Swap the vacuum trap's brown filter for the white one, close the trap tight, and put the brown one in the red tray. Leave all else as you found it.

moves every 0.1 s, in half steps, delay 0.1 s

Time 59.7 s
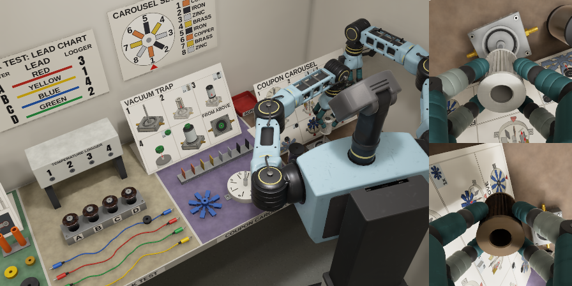C546 R613774599499600500528500404021t519482630i519518631m481519631r481481630e657721536 L589789559500600500401500486021t519519631i519482631m481483631r481519631e531737509

L498586496i502513495m502514495r502487495
L499564495i502513495m502514495r502487495
L500544496i502513496m502513495r502487496
L499534497i502513496m502513495r502487496
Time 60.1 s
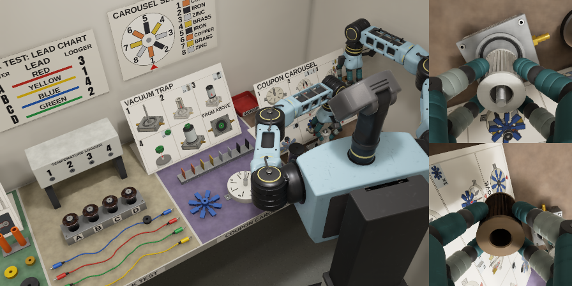C546 R613774599499600500528500404021t519482630i519518631m481519631r481481630e657721536 L589805559499600500401499486021t519519631i519482631m481483631r481519630e532744509

L498526496i502513495m502513495r502487495
Li502514495m502513495r502487495
Ri501489496m501487495r501511496 Li502514495m502513495r502487495
Ri501489496m501487495r501511496 L499502497i502513496m502513496r502487496
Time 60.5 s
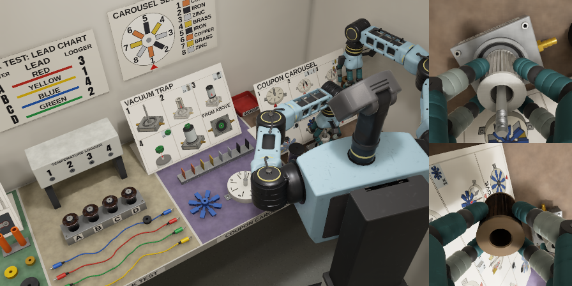C546 R613774599499600500528500404021t519482630i519518631m481519631r481481630e657721536 L589810559500600500401500486021t519519631i519482631m481483631r481519630e532746508

Ri501489496m501488495r501511496 Li502513496m502513496r502487496
Ri501489496m501488496r501512496 Li502513496m502513496r502487496
Ri501489496m501488496r501512496 Li502513495m502513495r502487495
Ri501489496m501488496r501512496 Lt499496499i501507498m501507498r501493498
Ri501489496m501488496r501512496 Lt500499500i500501500m500501500r500499500
Ri501489496m501488496r501512496 Lt500502500i500498500m500498500r500502500
Ri501489496m501488496r501512496 L498504496t500504500i500496500m500496500r500504500
Ri501489496m501488496r501512496 Lt500509500i500489500m500489500r500509500
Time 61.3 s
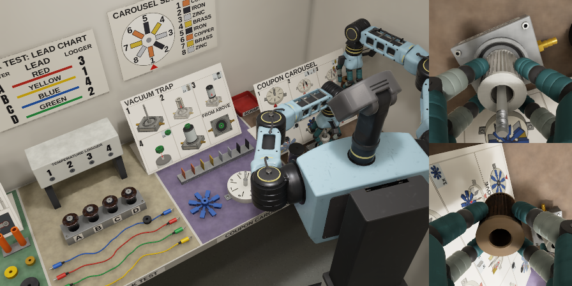C546 R613774599499600500528500404020t519482630i519518631m481519630r481480630e657721536 L589810559500600500401500486023t520520631i519481631m481482631r481521631e533746508

Ri501489496m501488496r501512496 Lt499511500i500487500m500487500r500511500
Rt499506498i501489496m501488496r501512496 Lt499506500i500492500m500491500r500506500
Ri501489496m501488496r501512496 Lm500496500
Ri502489496m501488496r502512496
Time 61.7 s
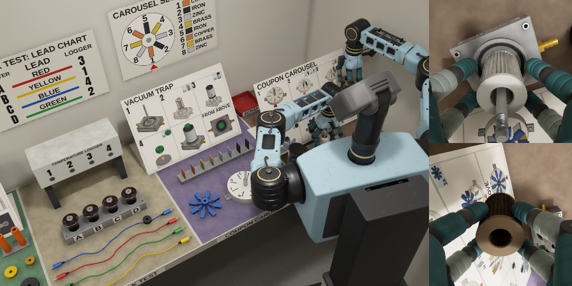C546 R613774599499600500528500404021t519481630i519518631m481519630r481480630e657721536 L589811559500600500401500486045t519531631i519470631m481470631r481530631e532747508

Ri502489496m502488496r502512496
Ri502489496m502488496r502512496 L498490499
Ri502489496m502488496r502512496 L499470497
Ri502489496m502488496r502512496 L499444497
Ri502489496m502488496r502512496 L498416496
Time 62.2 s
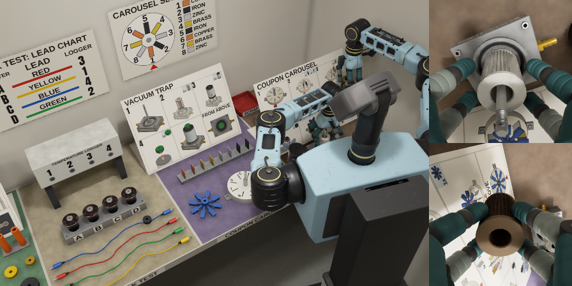C546 R613774599499600500528500404021t518481630i519518631m481519630r481480630e657721536 L589809559500600500401500486045t519531631i519469631m481470631r481530631e532746508

Ri502489496m502488496r502512496 L488404493t500507500i500492500m500492500r500508500
Ri502489496m502488496r502512496 L469408482
Ri502489496m502488496r502512496 L445432471t500506500i500494500m500494500
Ri502489496m502488496r502512496 L419464456500502500500
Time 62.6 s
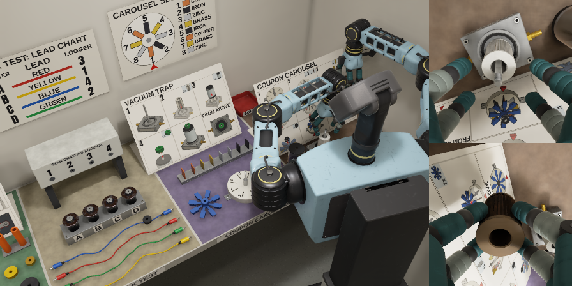C546 R613774599499600500528500404021t518481630i519518631m481519630r481480630e657721536 L588794559500600501401500486055t519536631i519465631m481465631r481535631e528739509

Ri502489496m502488496r502512496 L401490448
Ri502489496m502488496r502512496 L394504444
Ri502489496m502488496r502512496 L402508449497502501500
Ri502489496m502488496r502512496 L423508458
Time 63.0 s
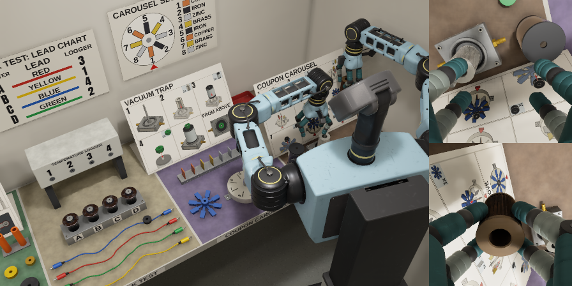C546 R612774599499600500528500404021t518481630i519518631m481519630r481480630e657721536 L573790551500600502401500487059t519538631i519462631m481462631r481538631e509738507

Ri502489496m502488496r502512496 L448506470
Ri502489496m502488496r502512496 L471504481
Ri502489496m502488496r502512496
Ri502489496m502488496r502512496
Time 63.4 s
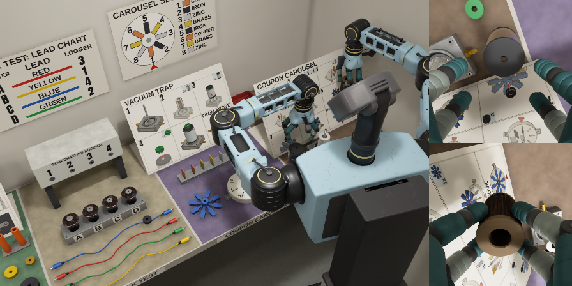C546 R613774599499600500528500404021t518481630i519518630m481519630r481480630e657721536 L562791546500600501401500488059t519538631i519462631m481462631r481538631e498739503

Ri502489496m502488496r502512496
Ri502489496m502488496r502512496
Ri502489496m502488496r502512496 L498510499t500497500i500504500m500504500r500496500
Ri502489496m502488496r502512496 L497532498498500499500t500494500i500510499m500510499r500490500
Ri502489496m502488496r502512496 L497560498t500499500i500501500m500501500r500499500
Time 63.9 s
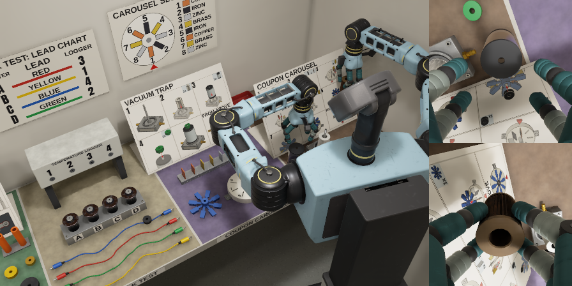C546 R613774599499600500528500404021t518481630i519518631m481519630r481480630e657721536 L562792545500600500401500488058t519537631i519463631m481463631r481537631e498739503

Ri502489496m502488496r502512496 L497582498
Ri502489496m502488496r502512496 L499586497t500495500i500505500m500505500r500495500
Ri502489496m502488496r502512496 L499572497t500495500i500505500m500505500r500495500
Ri502489496m502488496r502512496 L499548497t500495500i500505500m500505500
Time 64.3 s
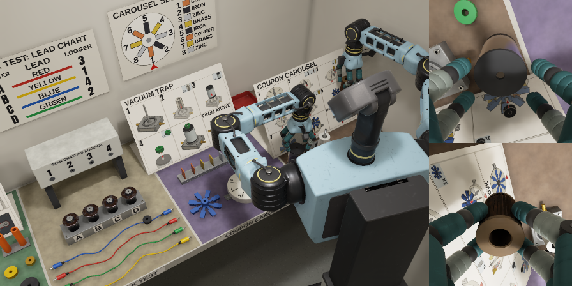C546 R613774599499600500528500404021t518481630i519518630m481519630r481480630e657721536 L561804545500600499401500488052t519534631i519466631m481466631r481534631e498745503

Ri502489496m502488496r502512496 L499524497i500501500m500501500r500501500
Ri502489496m502488496r502512496 Lt500496499i500506499m500506499r500494499
Ri502489496m502488496r502512496 Lt500492498i500513497m500513497r500487497
Ri502489496m502488496r502512496 Lt500489498i500518496m500518496r500481496
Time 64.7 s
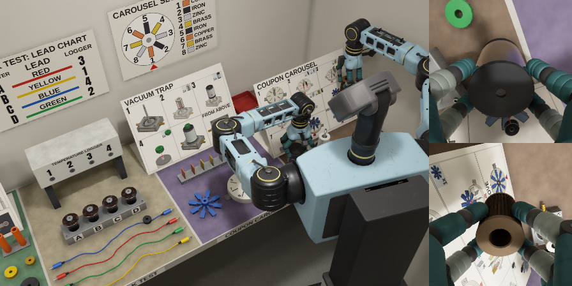C546 R613774599499600500528500404021t518481630i519518630m481519630r481480630e657721536 L562810545500600499401500488045t519531631i519470631m481470631r481531631e499748502

Ri502489496m502488496r502512496 Li500517496m500517496r500483496
Ri502489496m502488496r502512496 L499490497
Ri502489496m502488496r502512496 L499470497
Ri502489496m502488496r502512496 L499438497
Ri502489496m502488496r502512496 L499406497
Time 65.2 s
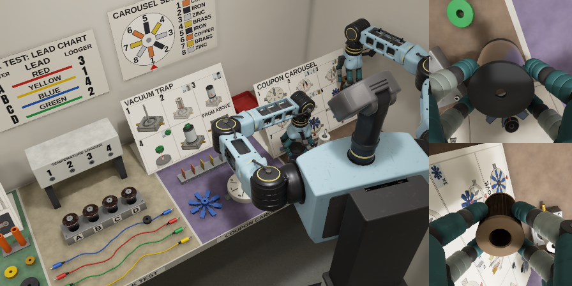C546 R613774599499600500528500404021t518481630i519518630m481519630r481480630e657721536 L562808545500600499401500488042t519529631i519471631m481471631r481529631e498747502

Ri502489496m502488496r502512496 L503384499
Ri502489496m502488496r502512496 L508374502500502500500
Ri502489496m502488496r502512496 L525380512500506500500
Ri502489496m502488496r502512496 L552398525500512500500
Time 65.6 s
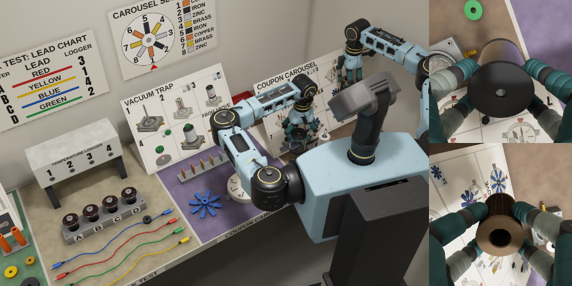C546 R613774599499600500528500404021t518481630i519518630m481519630r481480630e657721536 L562788546500600500401500488042t519529631i519471631m481471631r481529631e498739503

Ri502489496m502488496r502512496 L580424537500518500500
Ri502489496m502488496r502512496 L600454546500520500500
Ri502489496m502488496r502512496 L606486549500522500500
Ri502489496m502488496r502512496 L602516547503520499500
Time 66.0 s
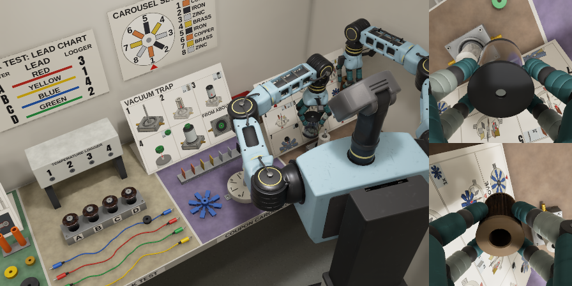C546 R613774599499600500528500404021t518481630i519518630m481519630r481480630e657721536 L576776553500600499400500498042t519529631i519471631m481471631r481529631e512732508

Ri502489496m502488496r502512496 L580538537503518499500
Ri502489496m502488496r502512496 L546550520
Ri502489496m502488496r502512496 L517546507
Ri502489496m502488496r502512496 L502530501
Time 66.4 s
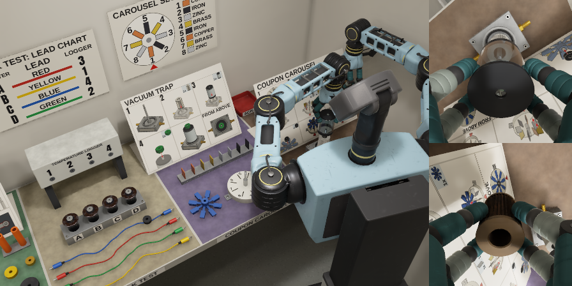C546 R613774599499600500528500404021t518481630i519518630m481519630r481480630e657721536 L589782559500600498400500508042t519529631i519471631m481471631r481529631e531732509

Ri502489496m502488496r502512496
Ri502489496m502488496r502512496
Ri502489496m502488496r502512496
Ri502489496m502488496r502512496
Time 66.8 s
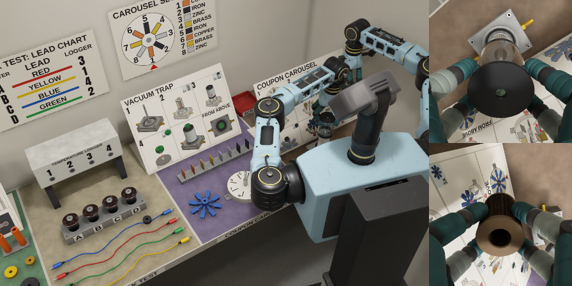C546 R613774599499600500528500404021t518481630i519518630m481519630r481480630e657721536 L589785559500600499400500508042t519529631i519471631m481471631r481529631e531734509

Ri502489496m502488496r502512496 L498506496
Ri502489496m502488496r502512496 L498522496
Ri502489496m502488496r502512496 L498542496503500499500
Ri502489496m502488496r502512496 L499560497
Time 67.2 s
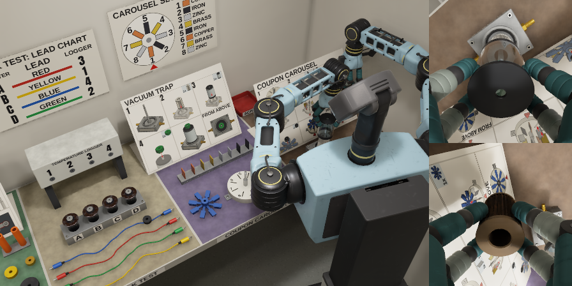C546 R613774599499600500528500404021t518481630i519518630m481519630r481480630e657721536 L589787559500600499400500508042t519529631i519471631m481471631r481529631e531735509

Ri502489496m502488496r502512496 L499566497
Ri502489496m502488496r502512496 L498556496
Ri502489496m502488496r502512496 L498544496
Ri502489496m502488496r502512496 L498532496
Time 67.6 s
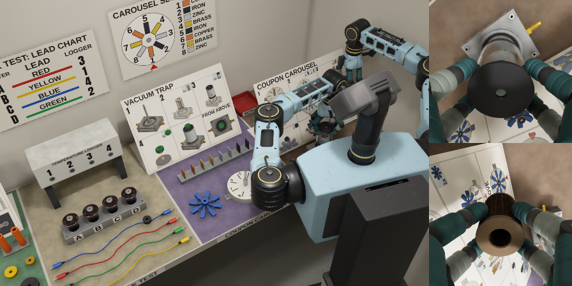C546 R613774599499600500528500404021t518481630i519518630m481519630r481480630e657721536 L589798559500600500400500508042t519529631i519471631m481471631r481529631e531740509

Ri502489496m502488496r502512496 L498530496500500500500
Ri502489496m502488496r502512496 L498528496
Ri502489496m502488496r502512496 L499522497
Ri502489496m502488496r502512496 L499512497
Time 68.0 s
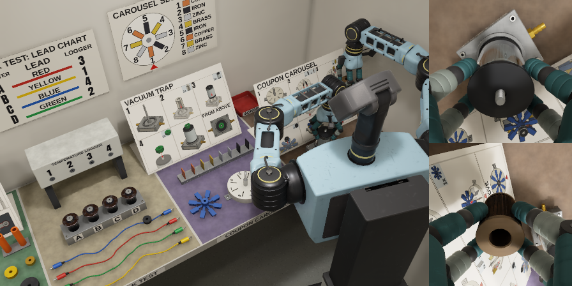C546 R613774599499600500528500404021t518481630i519518630m481519630r481480630e657721536 L589804559500600500400500508042t519529631i519471631m481471631r481529631e531743509

Ri502489496m502488496r502512496
Ri502489496m502488496r502512496
Ri502489496m502488496r502512496
Ri502489496m502488496r502512496
Ri502489496m502488496r502512496 Lt500495499i500509498m500509498r500491498
Ri502489496m502489496r502512496 L498504496t500499500i500501500m500501500r500499500
Ri502489496m502489496r502512496 Lt500502500i500498500m500498500r500502500
Ri502489496m502488496r502512496 Lt500504500i500496500m500496500r500504500
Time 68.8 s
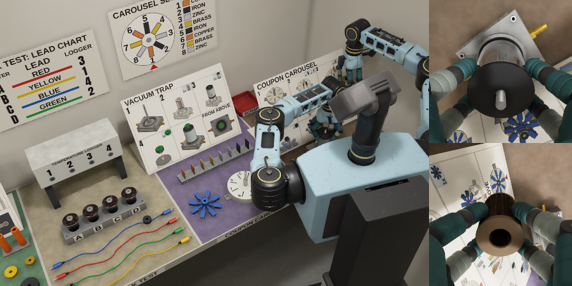C546 R613774599499600500528500404021t518481630i519518630m481519630r481480630e657721536 L589804559500600500400500508043t519530631i519471631m481471631r481530631e531743509

Ri502489496m502488496r502512496 Lt500509500i500491500m500491500r500509500
Ri502489496m502488496r502512496 L498500499t500509500i500490500m500490500r500509500
Ri502489496m502488496r502512496 Lt500505500i500494500m500494500r500505500
Ri502489496m502488496r502512496 L499498497
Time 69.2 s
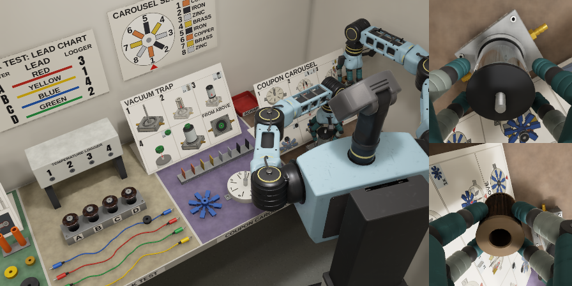C546 R613774599499600500528500404021t518481630i519518630m481519630r481480630e657721536 L589805559500600500400500508059t519538631i519463631m481463631r481537631e531744509

Ri502490496m502488496r502512496
Ri502490496m502488496r502512496
Ri502490496m502489496r502512496 L498490496t499500500
Ri502489497m502489496r502512496 L498470496
Ri502489497m502488496r502512496 L497444494
